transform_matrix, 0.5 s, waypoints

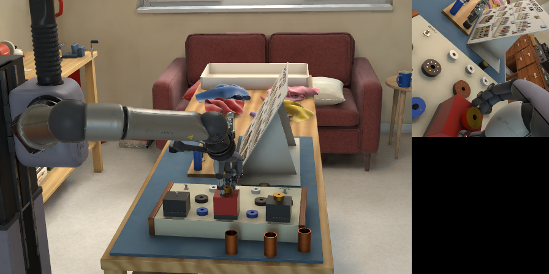R 518 -167 125, 0 -1 -100, 33 95 -1, 34, tips 13 16 104, 20 63 105, 6 62 105, -9 34 55. Base. Camera 664 -1568 718, -13 94 -31, 99 13 -3
matrix: -0.945 0.327 -0.003 0.518 0.327 0.945 -0.009 -0.167 0.000 -0.010 -1.000 0.125; gripper: 0.034; thumb: 0.013 0.016 0.104; index: 0.020 0.063 0.105; middle: 0.006 0.062 0.105; ring: -0.009 0.034 0.055
base: 0.000 0.000 0.000

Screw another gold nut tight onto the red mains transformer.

matrix: -0.822 -0.569 0.000 0.519 -0.569 0.822 0.001 -0.165 0.000 0.001 -1.000 0.125
